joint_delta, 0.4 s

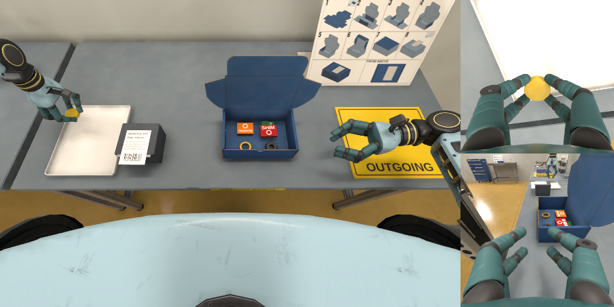R joints -14 54 8 90 124 -92 -9, 357 -300 940, 0 94 -34, 100 0 0, 32, tips 19 -24 131, 19 24 131, -19 24 131, -19 -24 131. L joints 80 67 -99 65 94 -71 -15, 492 524 893, 1 1 -100, -98 21 -1, 20, tips 19 18 130, 19 -18 130, -19 -19 130, -19 19 131. Torso joints 745. Base. Head 0 66. Camera 113 1 1421, 41 0 -91, 0 -100 0

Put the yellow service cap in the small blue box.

R501500499499499501500499i500500500m500500500r500501500 L539539524810409444614486t500492497i500515494m500517494r500482493 B500500500
